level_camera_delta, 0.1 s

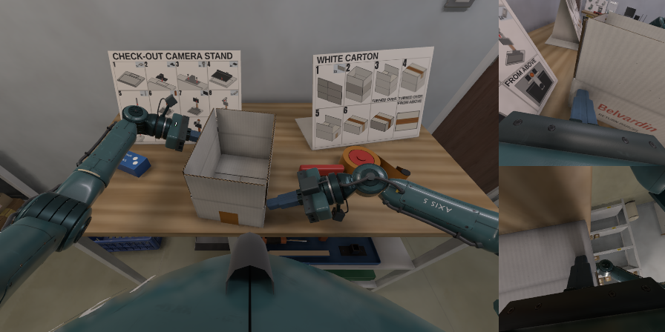R 56 425 261, -90 43 0, 0 0 -100, 0. L -121 422 485, 90 42 8, 9 0 -100, 0. Base. Head 0 48. Camera 1358, 0 74 67, 100 0 0

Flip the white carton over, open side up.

R488500493500500500501 L509500506500500500500
